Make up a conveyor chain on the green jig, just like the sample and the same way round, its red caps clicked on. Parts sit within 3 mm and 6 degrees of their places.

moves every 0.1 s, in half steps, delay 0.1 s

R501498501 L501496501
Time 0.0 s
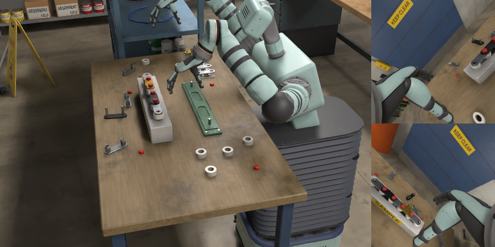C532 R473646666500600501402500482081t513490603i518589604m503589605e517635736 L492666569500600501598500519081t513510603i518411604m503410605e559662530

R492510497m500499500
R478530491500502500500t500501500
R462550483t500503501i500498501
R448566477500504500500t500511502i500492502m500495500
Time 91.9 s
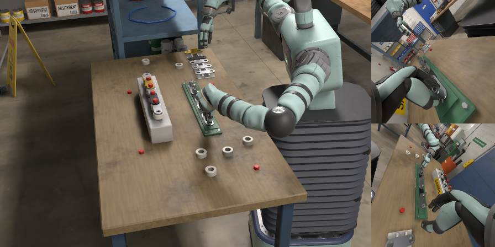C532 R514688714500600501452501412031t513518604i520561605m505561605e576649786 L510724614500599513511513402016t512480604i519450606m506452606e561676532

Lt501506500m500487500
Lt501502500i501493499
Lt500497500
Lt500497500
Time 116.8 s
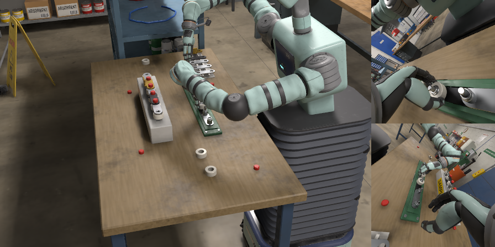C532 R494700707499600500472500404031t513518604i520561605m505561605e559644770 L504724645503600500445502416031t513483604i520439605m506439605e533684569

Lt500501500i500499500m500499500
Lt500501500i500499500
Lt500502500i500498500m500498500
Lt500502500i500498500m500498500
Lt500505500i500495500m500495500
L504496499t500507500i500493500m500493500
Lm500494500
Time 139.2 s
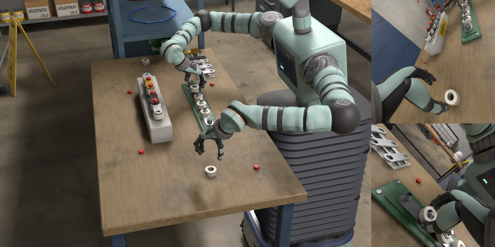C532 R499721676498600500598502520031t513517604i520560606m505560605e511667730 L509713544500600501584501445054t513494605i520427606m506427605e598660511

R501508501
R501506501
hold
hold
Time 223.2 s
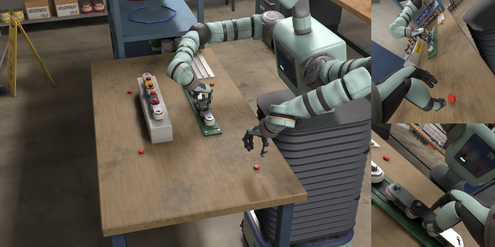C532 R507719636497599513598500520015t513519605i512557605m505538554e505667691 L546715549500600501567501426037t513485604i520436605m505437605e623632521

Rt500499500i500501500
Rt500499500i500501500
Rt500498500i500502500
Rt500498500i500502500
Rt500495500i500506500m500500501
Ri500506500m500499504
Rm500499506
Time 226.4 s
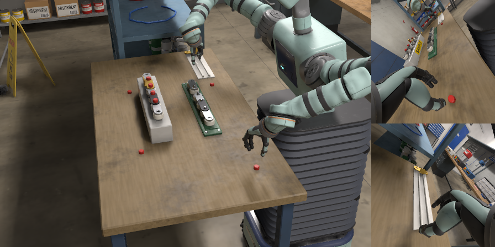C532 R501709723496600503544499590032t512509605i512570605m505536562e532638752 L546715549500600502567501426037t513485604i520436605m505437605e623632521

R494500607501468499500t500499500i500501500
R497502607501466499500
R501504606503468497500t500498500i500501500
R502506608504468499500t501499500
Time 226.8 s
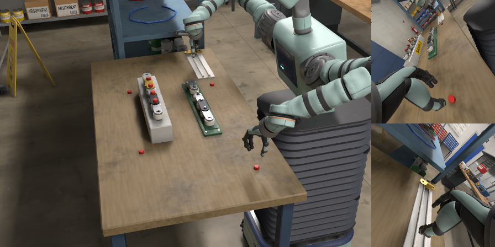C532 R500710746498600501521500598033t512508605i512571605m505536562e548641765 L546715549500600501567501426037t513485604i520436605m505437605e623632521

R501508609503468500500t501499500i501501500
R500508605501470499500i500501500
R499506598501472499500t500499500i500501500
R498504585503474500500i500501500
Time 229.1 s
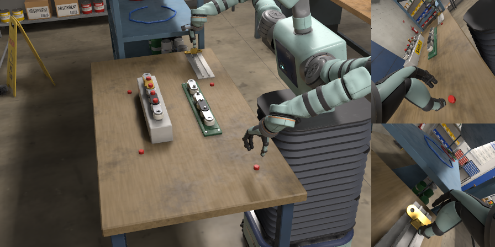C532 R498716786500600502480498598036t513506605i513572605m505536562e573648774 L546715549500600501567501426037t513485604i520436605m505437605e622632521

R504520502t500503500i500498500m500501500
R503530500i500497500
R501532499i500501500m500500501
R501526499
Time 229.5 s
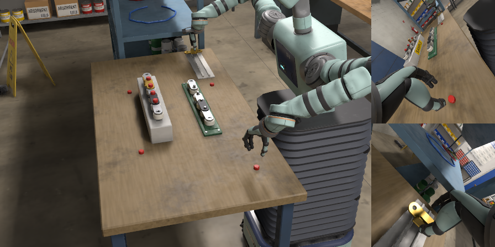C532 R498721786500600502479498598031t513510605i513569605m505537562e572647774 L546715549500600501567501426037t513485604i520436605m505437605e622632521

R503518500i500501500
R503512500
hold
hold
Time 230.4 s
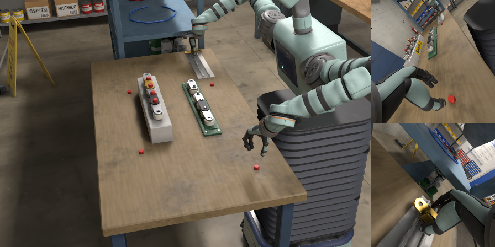C532 R498726786500600502479498598026t513513605i513566606m505537562e569647773 L546715549500600501567501426037t513485604i520436605m505437605e622632521

Rt500499500i500495500
Ri500494500
Rt500504499i500496499
Rt500510499i500495499m500500497
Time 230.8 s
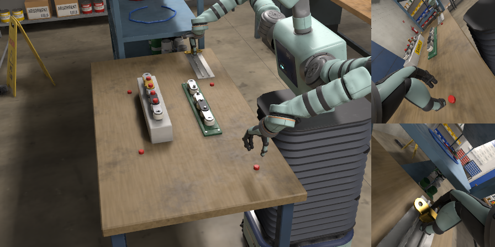C532 R498726786500600502479498598024t513512605i513561606m505537562e569647773 L546715549500600501567501426037t513485604i520436605m505437605e622632521

hold
Ri501494499
Ri501493499m500500497
R502488493500504500500
R502470479500508500500m500500497
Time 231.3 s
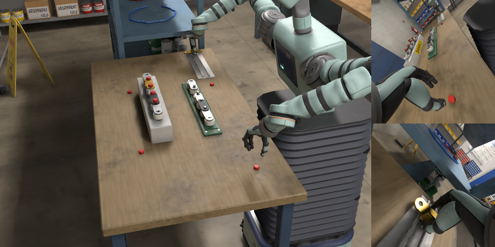C532 R498726786500600502479498598022t513515605i513562605m505537559e569647773 L546715549500600501567501426037t513485604i520436605m505437605e622632521

R500462453499516501500
R499468424497528500500m500500498
R499476405497536500500
R497480398497538500500
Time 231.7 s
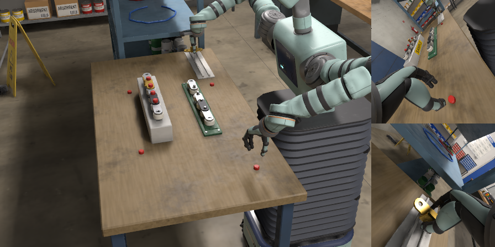C532 R498720776500600501492499600022t513515605i513562605m505537556e566646772 L546715549500600501567501426037t513485604i520436605m505437605e622632521

R500482398496538498500
R502484397496538498500
R502484400496538498500
R501482402496538501500
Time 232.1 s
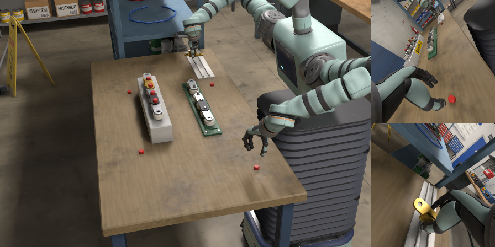C532 R498717754500600499521501598022t513515605i513562605m505537555e552644768 L546715549500600501567501426037t513485604i520436605m505437605e622632521

R500482404496538501500
R500482404496538501500
R501484402496536501500
R504486400494536500500
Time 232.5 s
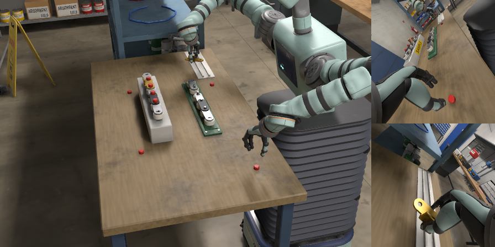C532 R499714733498600497547504588022t513515605i513562605m505537555e538643760 L546715549500600501567501426037t513485604i520436605m505437605e623632521

R504488400496538501500
R503488401496538501500
R500490404496538501500
R500490404496538501500
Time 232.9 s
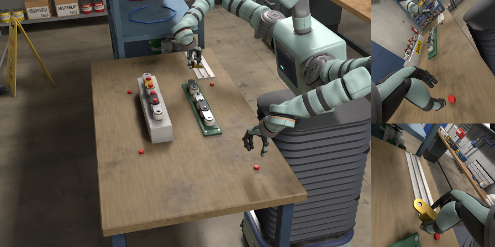C532 R499712711496600496570506571022t513515605i513562605m505537555e527645750 L546715549500600501567501426037t513485604i520436605m505437605e623632521

R499492405497538503500
R497492409497536503500
R498492414496532504500
R499494424497530503500
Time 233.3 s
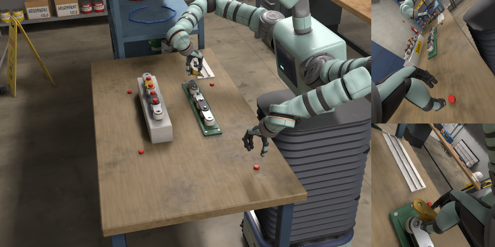C532 R499710691493600496587508549022t512515605i513562605m505537555e517650739 L546715549500600501567501426037t513485604i520436605m505437605e623632521

R502498432497526503500
R503500442497522503500
R504500452497518503500
R504502461499514501500
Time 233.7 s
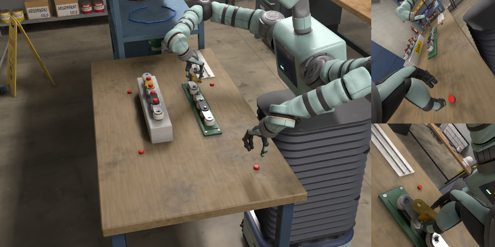C532 R499710676490599497594511531022t512515605i513562605m505537555e512656731 L546715549500600501567501426037t513485604i520436605m505437605e623632521

R504504472497512500500
R502506482499508501500
R500504492499504501500
R501500499
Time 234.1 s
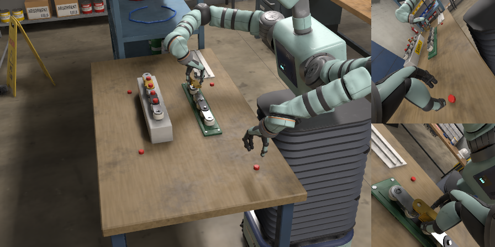C532 R500712669489599497597511523022t512515605i513562605m505537555e510659727 L546715549500600501567501426037t513485604i520436605m505437605e623632521

Rt502508499m500501499
hold
hold
hold
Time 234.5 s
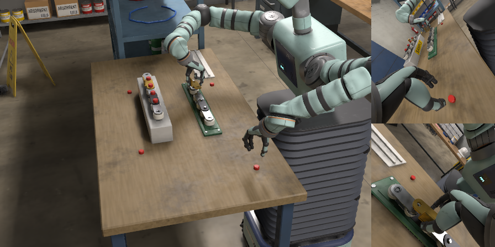C532 R499712668489599497597512522022t513515605i513562605m505537554e510660727 L546715549500600501567501426037t513485604i520436605m505437605e623632521

hold
R503498503
Rt500508499
R503496503
hold
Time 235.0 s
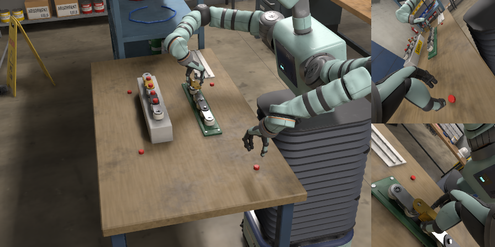C532 R500712668489599497597512522022t514515605i513562605m505538554e510660727 L546715549500600501567501426037t513485604i520436605m505437605e623632521

hold
R503500500507498502500
R503504497513498505500
R503504494514498506500
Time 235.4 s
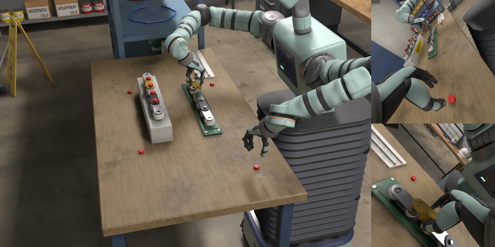C532 R500713668488599500596512523022t514515605i513562605m505538554e509659726 L546715549500600501567501426037t513485604i520436605m505437605e623632521

R503504494515498505500
R503506497t499507499
R503506500
hold
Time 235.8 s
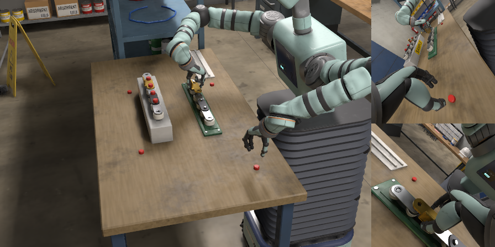C532 R500715667485599508596512525022t513515605i513562605m505538554e508659721 L546715549500600502567501426037t513485604i520436605m505437605e623632521

R501500501500500500500
R500502500502500496500
R497502500503500492500
R497502500502500487500
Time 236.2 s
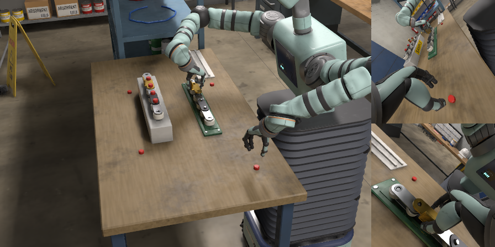C532 R500715667487599509596510525022t513515605i513562605m505538554e508659721 L546715549500600501567501426037t513485604i520436605m505437605e623632521

R499504501502500484500
R499506501502500487500
R500510503502500493500
R501506501
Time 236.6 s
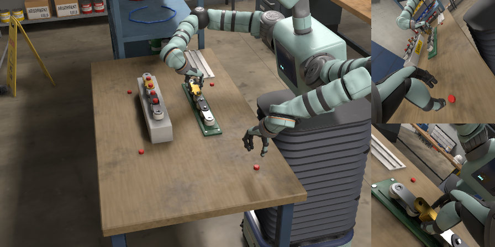C532 R499717667497599511597500525022t513515605i513562605m505538554e507660717 L546715549500600501567501426037t513485604i520436605m505437605e623632521

R501506501
R501506501500500500500
hold
R503498503t500508499i500492499
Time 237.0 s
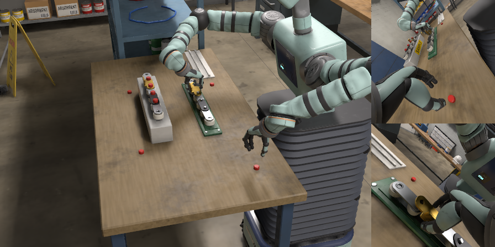C532 R499718667498599511597499525021t513516605i513561605m505538554e507661717 L546715549500600501567501426037t513485604i520436605m505437605e623632521

hold
R503494503
R501488501
R501482501t501508499i502493499
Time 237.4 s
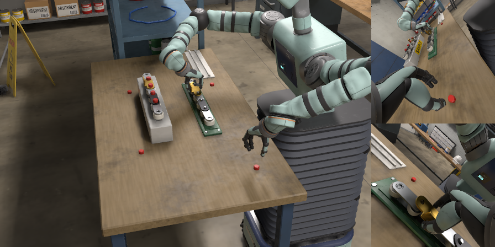C532 R499718667498599511597499525019t512517605i512559605m505538554e507661717 L546715549500600501567501426037t513485604i520436605m505437605e623632521

R503478500
R504478499
R504482502496498507500
R504490504491498514500
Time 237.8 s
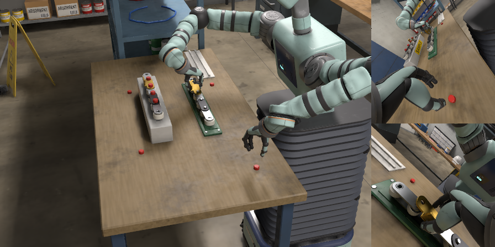C532 R499716667497599511597500525021t513516605i513561606m505538554e507659717 L546715549500600501567501426037t513485604i520436605m505437605e623632521

R505494506487498521500
R505496506485496525500
R506494503485496522500
R504494502488498519500
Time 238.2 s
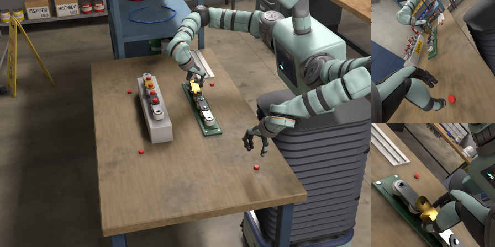C532 R499716667481598500595518527021t513516605i513561606m505538554e509660724 L546715549500600501567501426037t513485604i520436605m505437605e623632521

R504498502493500513500
R504500502
R501500501
R501500501
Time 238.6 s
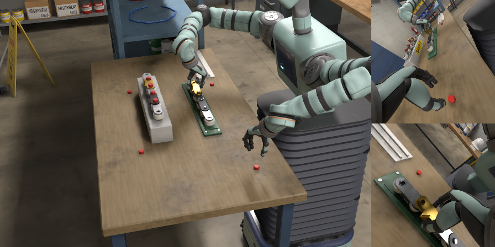C532 R499717667474596496593526526020t513517605i513561606m505538554e510661728 L546715549500600501567501426037t513485604i520436605m505437605e623632521

R500500500500500494500
R499500501502500490500
R499502501503500486500
R499504501502500484500
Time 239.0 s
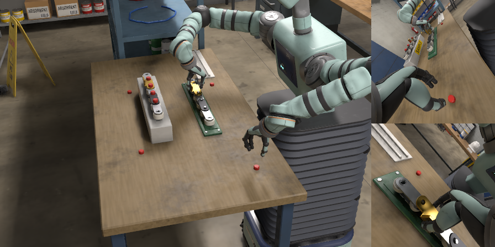C532 R499717667479598497594521526020t513517605i514561606m505538554e510661726 L546715549500600501567501426037t513485604i520436605m505437605e623632521

R500506503502500487500
R501508501503500492500
R503506500502500496500
R504504502
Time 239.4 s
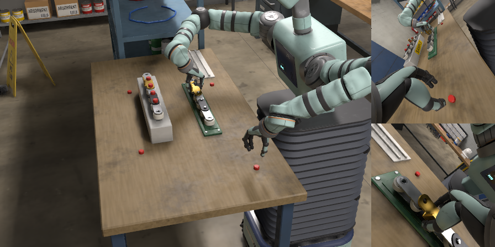C532 R499719667488599499596512527016t513519605i514557605m505538554e509662724 L546715549500600501567501426037t513485604i520436605m505437605e623632521

hold
R501500501
Rt501507499i499497499
Rt501508499i499495499
Rt501506499i500496499
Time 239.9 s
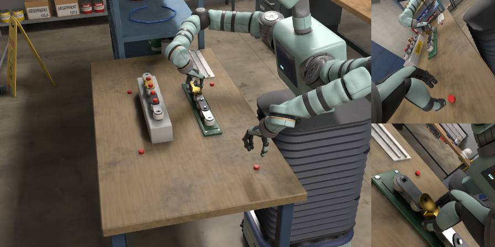C532 R499720667488599499596512527014t513520605i513556605m505538554e508662724 L546715549500600501567501426037t513485604i520436605m505437605e623632521

Rt500502500i501499500
Rt500499500i501500500
Rt500498500i501501500
Rt500498500i500502500
Rt500497500i500503500
Rt500494500i500507500m500500501
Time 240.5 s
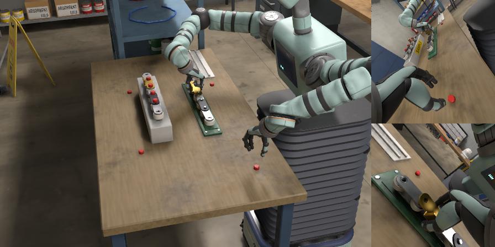C532 R499720667488599499596512527017t513518605i514557605m505538554e508662724 L546715549500600501567501426037t513485604i520436605m505437605e623632521

Rt500491500i500511501m500499504
Rt499493500i499509501m500499506
Rt500496500i499506500m500499506
Rm500500504
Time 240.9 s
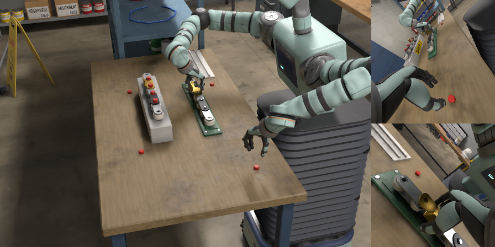C532 R499720667488599499596512527029t513510605i514567606m505537558e508662724 L546715549500600501567501426037t513485604i520436605m505437605e623632521

hold
R503496503m500500501
R503488503
R501480501
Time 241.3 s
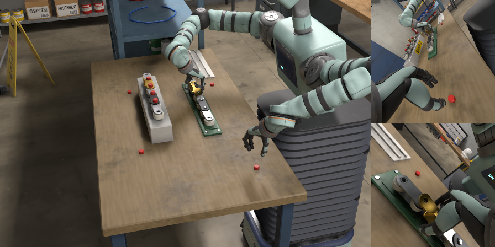C532 R499720667488599499596512527032t513509605i513570605m505536562e508662724 L546715549500600501567501426037t513485604i520436605m505437605e623632521

R501484501
hold
hold
hold
R500494503500500492500
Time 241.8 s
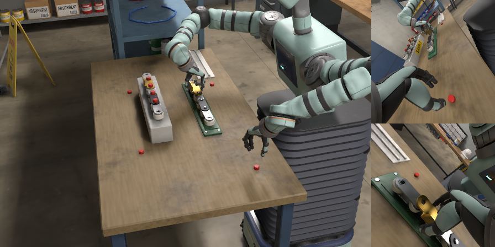C532 R499717667488599499596512527032t513509605i513570605m505536562e509661724 L546715549500600501567501426037t513485604i520436605m505437605e623632521

R500492500500500486500
R501492499502500482500
R501494499502498482500
R501494501500498489500
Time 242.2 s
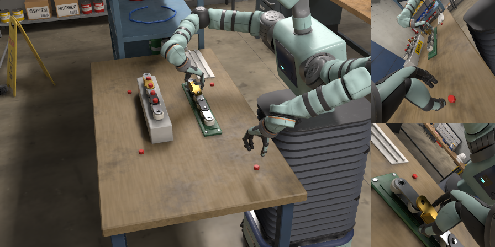C532 R499717667497600500596503527032t513509605i513570605m505536562e508661721 L546715549500600501567501426037t513485604i520436605m505437605e623632521

R501496501
hold
Rt500502500i500497500
Rt500504500i500495500
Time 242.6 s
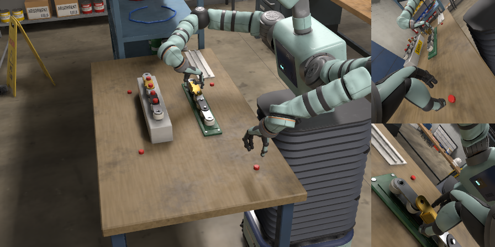C532 R499716667502600500596498528032t513509605i513570605m505536562e507660720 L546715549500600501567501426037t513485604i520436605m505437605e623632521

Ri500495500
Rt500504500i500495500
Rt500504500i500495500
Rt500504500i499500500
